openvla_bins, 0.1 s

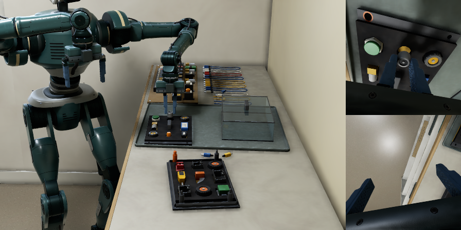R -292 -114 1651, 0 93 37, 89 -17 43, 110. L -11 -17 1985, 0 99 15, 100 1 -3, 22. Base. Camera 772, 0 -93 -37

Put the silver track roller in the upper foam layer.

128 128 128 128 128 128 255 128 131 129 128 128 128 0 128 128 128
